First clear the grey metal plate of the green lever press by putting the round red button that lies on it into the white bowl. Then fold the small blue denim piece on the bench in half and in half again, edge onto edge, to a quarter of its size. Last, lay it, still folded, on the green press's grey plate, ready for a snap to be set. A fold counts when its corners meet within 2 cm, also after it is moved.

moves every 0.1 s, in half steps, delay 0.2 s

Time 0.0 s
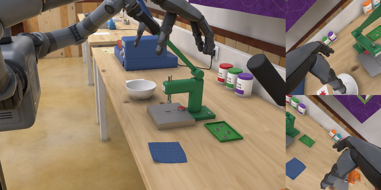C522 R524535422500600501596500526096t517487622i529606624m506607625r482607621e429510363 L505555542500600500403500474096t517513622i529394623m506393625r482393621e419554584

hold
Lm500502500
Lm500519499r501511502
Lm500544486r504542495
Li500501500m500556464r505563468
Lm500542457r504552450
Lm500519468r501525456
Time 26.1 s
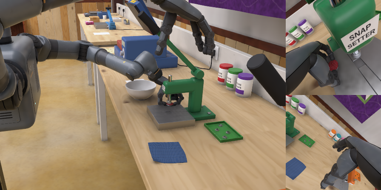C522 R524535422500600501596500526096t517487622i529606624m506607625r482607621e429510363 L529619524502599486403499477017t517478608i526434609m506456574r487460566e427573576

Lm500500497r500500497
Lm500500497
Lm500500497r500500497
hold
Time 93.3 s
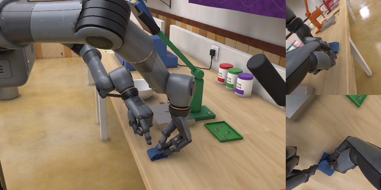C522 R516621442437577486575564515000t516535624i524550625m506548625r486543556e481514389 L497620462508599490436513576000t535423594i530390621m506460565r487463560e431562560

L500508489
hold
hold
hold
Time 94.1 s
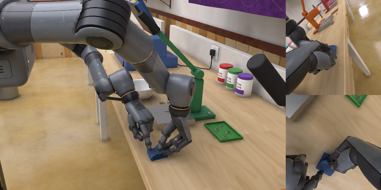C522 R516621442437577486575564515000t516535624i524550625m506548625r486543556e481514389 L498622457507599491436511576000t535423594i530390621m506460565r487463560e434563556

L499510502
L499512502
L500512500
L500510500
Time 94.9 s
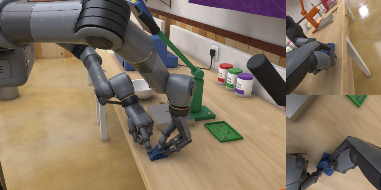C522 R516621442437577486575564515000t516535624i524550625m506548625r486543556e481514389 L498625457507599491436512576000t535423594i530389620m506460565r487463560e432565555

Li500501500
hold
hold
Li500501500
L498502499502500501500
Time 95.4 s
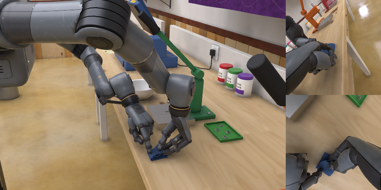C522 R516621442437577486575564515000t516535624i524550625m506548625r486543556e481514389 L498625457507599491436511576000t535423594i530390620m506460565r487463560e433564555

L498504499
L500506500
L499508502
L499508502
Li500502501
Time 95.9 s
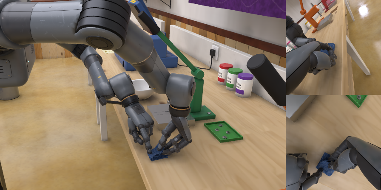C522 R516621442437577486575564515000t516535624i524550625m506548625r486543556e481514389 L498625457507599492436511576000t535423594i530389620m506460565r487463560e433565555

L500506500
Li500503502
hold
Li500503502
Li500504501
R501498498503500493500t502514496i499494498m500496497r500500501 L500508500
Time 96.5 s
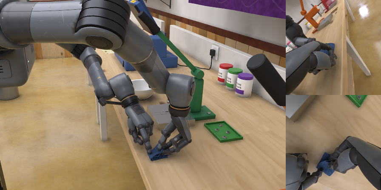C522 R516621442437577486575564515000t516535624i524550625m506548625r486543556e481514389 L498625457508599491436512576000t535423594i530389620m506460565r487463560e432565555

R500494496507502479500t501503498i501507501m500507499r500499505
R500492496511502470500t501493499i501515500m500518500r500500507 L500508500
R502494496514500469500t501489500i502516500m500518500r500498508
R504496500514500469500t500488500i501515498m500515499r500498506 L499510502i500504502
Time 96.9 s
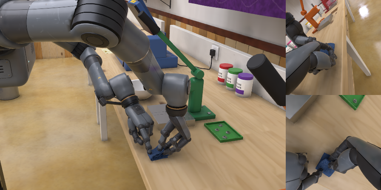C522 R516621442445583489581556517000t516536624i524553626m506552625r487542559e480513386 L498626457508599491436512576000t535423594i530389620m506460565r487463560e432565555

R506500501515500472500t500494500i501508499m500507500
R506500501515500472500m500502500
R507502499516500470500
R506500501516498470500
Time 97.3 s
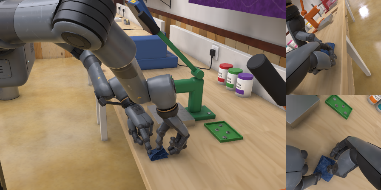C522 R518620442465594499591535521028t517525623i526569625m506569624r487540566e475511377 L498626457508599490436512576000t535423594i530389620m506460565r487463560e432565555

R505500498516498470500 Li500505502
R504500500516498470500e471530463
R501502498515498472500
R501500498511498481500
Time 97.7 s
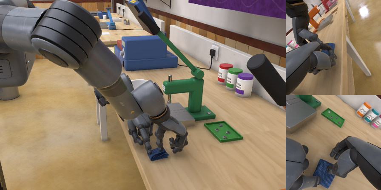C522 R520620442486599509596511525028t517525623i526569625m506569625r487540566e469517367 L498626457508599490436512576000t535423594i530389620m506460565r487463560e432565555

Li500505502
R503500499
hold
hold
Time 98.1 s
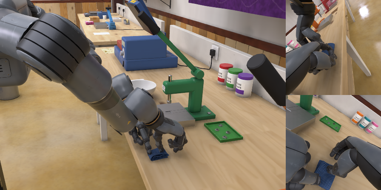C522 R520620442497599516597499526028t517525623i526569625m506569625r487540566e464522362 L498626457508599490436512576000t535423594i530390621m506460565r487463560e432565555

hold
R502504501501500498500
R502508501
R501512498501500498500
R501512498501500498500 Li499506501
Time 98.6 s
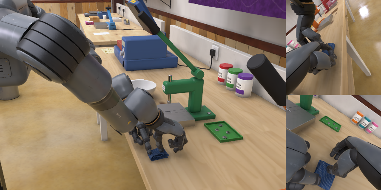C522 R520620442498599516597498526028t517525623i526569625m506569625r487540566e464522362 L498626457508599490436513576000t535423594i530390621m506460565r487463560e432565555

R500512500
R502512501501500498500
R502500501500500500500 L499510502
R500500500500500500500
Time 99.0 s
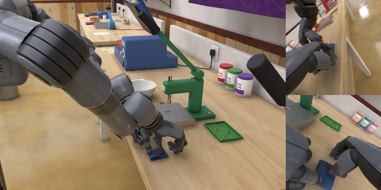C522 R520622442499599516597497526028t517525623i526569625m506569625r487540566e464524362 L498626457508599490436512576000t535423594i530390620m506460565r487463560e432565555

L501510503
Li500505503
R501502498t500500501
hold
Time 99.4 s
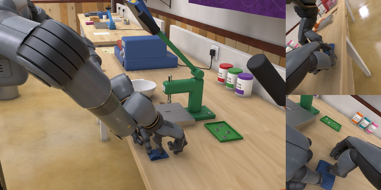C522 R520622442499599516596496526028t517525623i526569625m506569625r487540566e464524362 L498626457508599490436512576000t535423594i529390620m506460565r487463560e432565554

Rt500499501 L501512503
R503504499
R503506499
R502508501 Li500504501
Rt500499500
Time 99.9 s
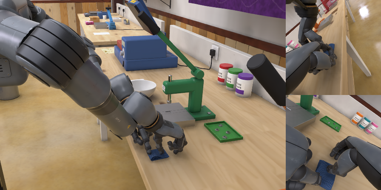C522 R520622442500599516596496526028t517525624i526569625m506569625r487540566e464524362 L498626457508599490436513576000t535423594i529391621m506460565r487463560e432565554

R501508498
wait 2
Rt500498500 L500500504
R503508499501500498500 L498490505
L498480510
R500506500t500499500 L499472517504500502500i500501500
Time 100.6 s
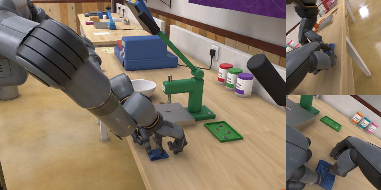C522 R520622442499599516596496526027t517525624i526569625m506569625r487540566e464524362 L497625457508599491436512576000t535423594i529390621m506460565r487463560e432565555

R498498499 L496468533i500497499
R498486499 L494470543i500496499
R497476501498500499500 L493478554
R494466504495500498500 L493486558
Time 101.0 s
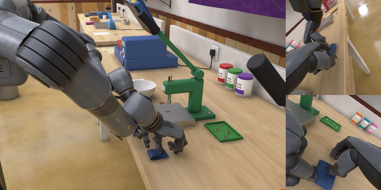C522 R520622442500599517596496526028t517524624i526569625m506569625r487540566e464524362 L496620461507599493436510576000t535423594i529393622m506460565r487463560e432561559

R487460505486500496500t500501500 L493492560
R478458505480502495500 L492494556
R466466502480500500500 L496496549
R459478499482500505500 L496498538
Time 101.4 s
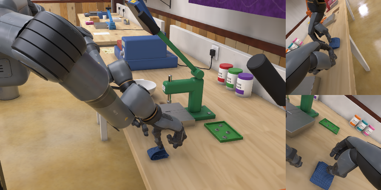C522 R519615442501599512596495526029t517524624i526569625m506569625r487540566e463520361 L495617473507599493436510576000t535423594i530390621m506460565r487463560e427556568

R457490494490500508500e497480501 L499498522
R458502492495500511500
R466512493498500510500
R477516496499500508500
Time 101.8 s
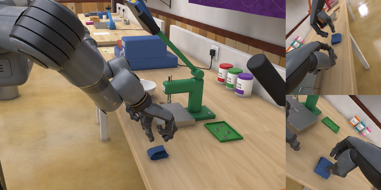C522 R511610442499600500596501526028t517525624i526569625m506569625r487540566e463515361 L494616481507600493436510576000t535423594i529390621m506460565r487463560e423552574

R489512500
R497504501499500502500
hold
L498500499
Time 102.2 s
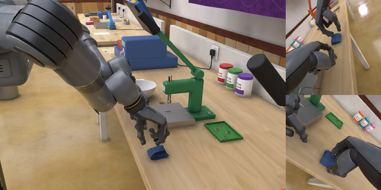C522 R505613441494600499596506526028t517525624i526569625m506569625r487540566e462515361 L494616481507600493436510576000t535423594i529390621m506460565r487463560e423552574

hold
R500500500
hold
hold
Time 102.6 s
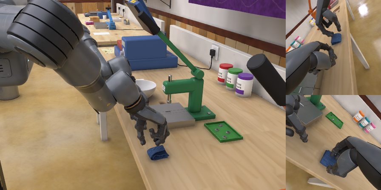C522 R505613441494600499596507526028t517525624i526569625m506569625r487540566e462515361 L494616481507600493436510576000t535423594i529390621m506460565r487463560e423552574

hold
R510502498498494504500
R521504498497488507500
R528504497495484511500
R526508496497484512500 L500502500
R519512497498490510500
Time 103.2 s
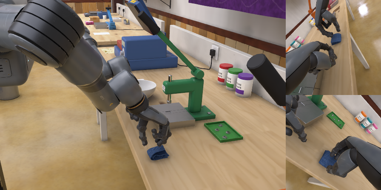C522 R507613441491600497595509530028t517525624i526569625m506569625r487540566e463514362 L494616481507600493436510576000t535423594i529390621m506460565r487463560e423552574

R507518499498496505500
R502512501
hold
hold
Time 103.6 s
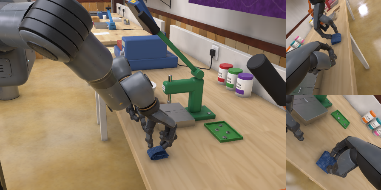C522 R511616440484599494591517537028t517525624i526569625m506569625r487540566e466514364 L494616481507600493436510576000t535423594i529390621m506460565r487463560e423552574

hold
hold
hold
R498500499
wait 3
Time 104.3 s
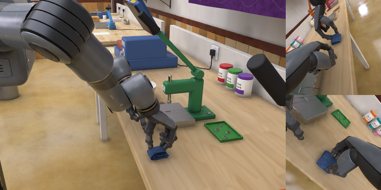C522 R511616440485599494591517537028t517525624i526569625m506569625r487540566e466514364 L494616481507600493436510576000t535423594i529390621m506460565r487463560e423552574

R500502500
R500506500
R499508502
R499510502
R500510500
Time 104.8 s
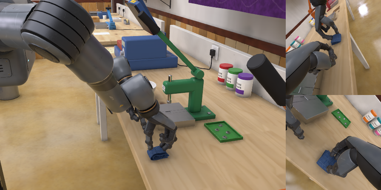C522 R511617440485599494591517537028t517525624i526569625m506569625r487540566e466514365 L494616481507600493436510576000t535423594i529390621m506460565r487463560e423552574

R500510500
R500510500
R500510500
R500510500
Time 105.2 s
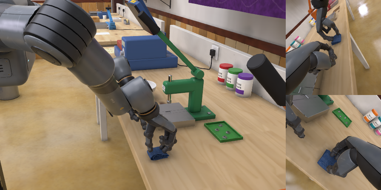C522 R511619440485599494591517537028t517525624i526569625m506569625r487540566e467516365 L494616481507600493436510576000t535423594i529390621m506460565r487463560e423552574

R500510500
R498510499
R498510499
R500500500
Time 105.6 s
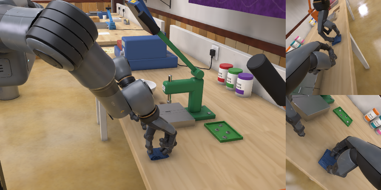C522 R511621440485599494591517537028t517525624i525569625m506569625r487540566e467517365 L494616481507600493436510576000t535423594i530390621m506460565r487463560e423552574

hold
Rm500501500
hold
hold
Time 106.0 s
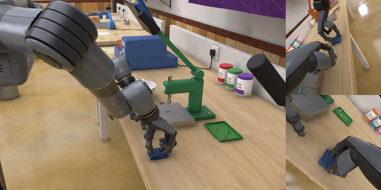C522 R511621440485599494591516537027t517525624i525569624m506569624r487540566e467517365 L494616481507600493436510576000t535423594i529390621m506460565r487463560e423552574

Ri500501500
hold
R498508499502500496500
R496514498503500493500i500501501
R495516498505500489500i500502501
R493518497507500485500m500501501
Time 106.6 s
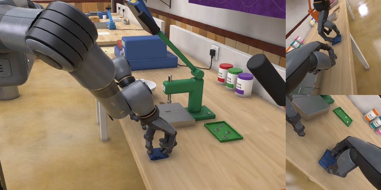C522 R511622440486599494591515537027t517525624i525568624m506569624r487540566e467518365 L494616481507600493436510576000t535423594i529390621m506460565r487463560e423552574

R493518497507500485500
R493516497507500485500i500504501m500502501
R495516498505500489500
R495516498503500493500i500504501
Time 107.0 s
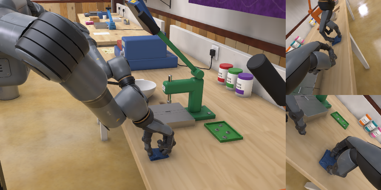C522 R511622440497600499593503538027t517525624i525567624m506568624r487540566e464522362 L493616481507600493436510576000t535423594i529390621m506460565r487463560e423552574

R496514498502500496500i500504501m500502501
R498514499i500504501
Ri500504501m500502501
R500516500t500498500
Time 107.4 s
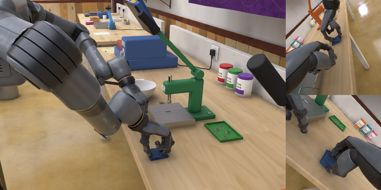C522 R510623440505600502592494538027t517526623i525568625m506569624r487540566e461525360 L493616481507600493436510576000t535423594i529390621m506460565r487463560e423552574

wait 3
R502502501t500498501i500505501
R500500500498502505500
R500498500m500501501
R499490502498502504500t500501500
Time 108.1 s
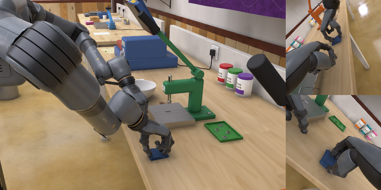C522 R510622440505600502593495538030t517524624i526571625m506570625r487540566e461524360 L493616481507600493436510576000t535423594i529390621m506460565r487463560e423552574

R499486502500504504500i500501500
R499482502498504504500i500499500m500499500
R499482502498502504500i500497499m500499499
R499482502498502505500i500497499m500499499
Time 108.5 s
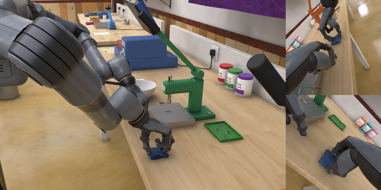C522 R510620440502600501594498535031t517524624i526573625m506571626r487540566e462523360 L494616481507600493436510576000t535423594i529390621m506460565r487463560e423552574

R494482499497504507500m500499499
R487480499498506510500i500499500
R483482499497508512500
R483484499496506509500
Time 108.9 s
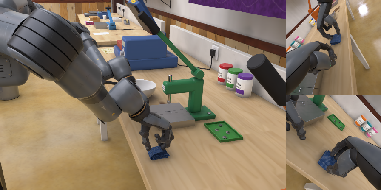C522 R509616440497600499594503533029t517524624i526570624m506569625r487540566e462520360 L494616481507600493436510576000t535423594i529390621m506460565r487463560e423552574

R489492500498504505500
R496498500
hold
R500500500
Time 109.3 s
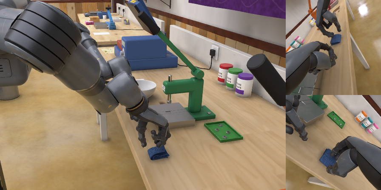C522 R506614440491600498595509529028t517524624i526569625m506569624r487540566e461517360 L494616481507600493436510576000t535423594i529390621m506460565r487463560e423552574

L501500498
R505502498501496494500 L505500485
R511506496503492488500 L510500467
R511510494505492489500 L515500452
R511512494504494491500 L518500445
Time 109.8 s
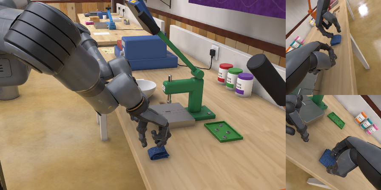C522 R507614440494600498595506531028t517524624i526569625m506569624r487540566e461517360 L494616479507600493436510576000t535423594i529390621m506460565r487463560e424553573

R509514495503494493500 L518500445
R505514498502496495500 L518502449
R504514502502498495500 L514506458
R504516502502498496500 L511510470
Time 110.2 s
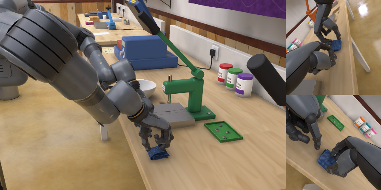C522 R509617439501600501593499536028t517524624i526569625m506569624r487540566e460520358 L498616467506600493436509576000t535423594i529390621m506460565r487463560e430557565

R504516500502496496500 L507512479
R504514500e505508502 L507514485
R502508501501498498500e505500504 L504514491
R502502501 L502516496
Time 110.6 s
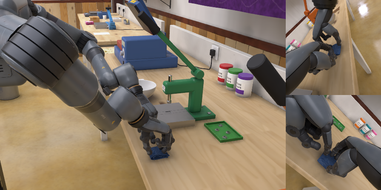C522 R510620439503600502593496537028t517524624i526569625m506569624r487540566e460522358 L501618461506600493436510576000t535423594i529390621m506460565r487463560e434559558

L498516499
L497514501
L500508500
L500504500
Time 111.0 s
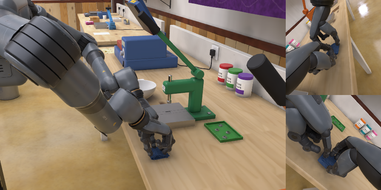C522 R511621439504600502592495538028t517524624i526569625m506569624r487540566e461522359 L501622461507600493436510576000t535423594i529390621m506460565r487463560e434561556

hold
hold
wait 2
R500504500 L500502500
R500508500 L501508498
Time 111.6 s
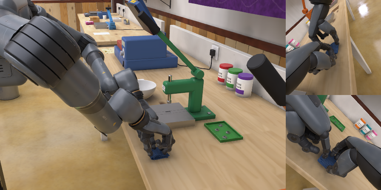C522 R511621439504600502592495538028t517524624i526569625m506569624r487540566e461522359 L501623461507600493436510576000t535423594i529390621m506460565r487463560e434562556

R500512500 L502512496
R499512502 L503512497
R499514502 L503512499
R500514500 L501514498
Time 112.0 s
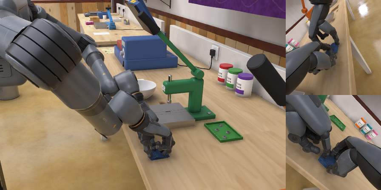C522 R511623439504600502592495538028t517524624i526569625m506569624r487540566e461523359 L502624460507600493436510576000t535423594i530390621m506460565r487463560e434562555

R500514500 L501514498
R500514500499500502500m500501501 L503512499i500501500
L503512499
Rt501501500 L503514499i500502500
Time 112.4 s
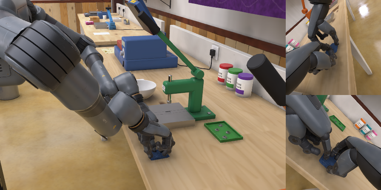C522 R511623439505600502592494538028t516524624i525568624m506568624r487540566e461524360 L502625460508599492436511576000t535423594i530389620m506460565r487463560e433563554

R498516499i500502501
Rm500502501 L502514501
Li500503502
L503514499
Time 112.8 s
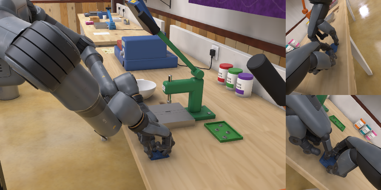C522 R511623439506600502592494538027t516524624i525568624m506568624r487540566e461525360 L502626460508599491436512576000t535423594i530388619m506460565r487463560e433564554

Li500504502
R501514498t501500499i500502500m500502501 L504516500
R501516498 Li500504502
Ri500502500
Rt501500500 L502516501i500504502
Rt500502500i500500501m500499500
Rt501507499i500497500m500497499r500501498
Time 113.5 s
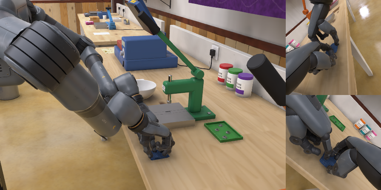C522 R511623439506600502592494538028t517524623i526569624m506569624r487540566e461525359 L502626459509599490436513576000t535423594i530389621m506460565r487463560e433564554

R500516500t501512498i500495499m500495498r500500497 Li500505501
Rm500495499
Rt500505499m500497500r500500497
R499516497t500501500i500498500m500499501r500500497
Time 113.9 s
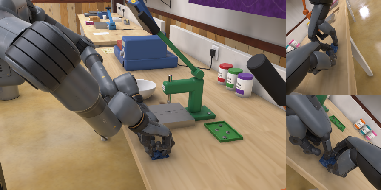C522 R511623440506600502592493538020t517530622i525567624m506566623r487540564e461525360 L502626459509599490436513576000t535423594i530389620m506460565r487463560e433564554

Rt500500501i500499501m500500501r500500497 L502516501
Rt500499501r500501498 Li499505503
Rm500501501 L502518501
Ri500499500m500500501r500501501
